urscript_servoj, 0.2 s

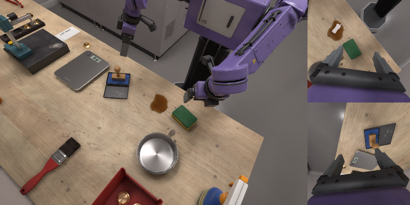R joints 160 -1 6 101 -1 -62 88, 526 -245 157, 14 -20 -97, 83 56 1, 94. L joints 133 -1 9 61 41 -105 77, 570 147 155, -27 -21 -94, -62 79 0, 91. Torso joints 730. Camera 959 185 647, -47 -27 -84, -59 81 7
servoj([2.7908, -0.0145, 0.1084, 1.7663, -0.0128, -1.0785, 1.5395]) # right
rq_move(0) # right
servoj([2.3294, -0.0178, 0.1528, 1.0680, 0.7232, -1.8278, 1.3430]) # left
rq_move(8) # left
set_torso([0.730])

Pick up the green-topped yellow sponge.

servoj([2.9235, 0.0100, 0.1270, 1.8329, 0.0170, -1.1748, 1.5666]) # right
servoj([2.2461, 0.0387, 0.1514, 1.0342, 0.8430, -1.8001, 1.5398]) # left
